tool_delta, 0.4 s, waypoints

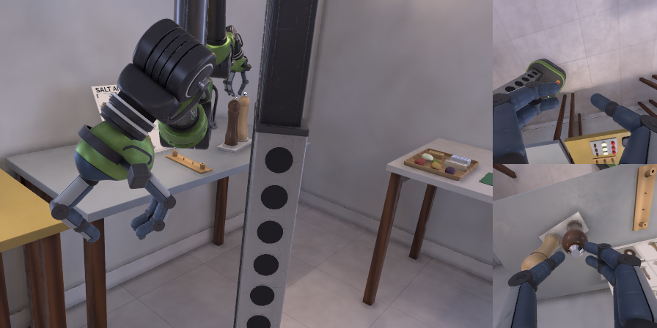R -15 347 1815, 0 100 -1, -75 -1 -66, 29, tips 0 -24 146, 12 22 147, -12 23 147. L -140 292 481, 0 100 0, -87 0 -49, 42, tips 0 30 129, 12 -29 131, -12 -29 131. Base. Camera 605, 3 35 94, 100 -9 0

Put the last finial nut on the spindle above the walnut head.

R499499499502499439501t500500500i500500500m500500500 L500500500500500500501t500500500i500500500m500500500 B500500500
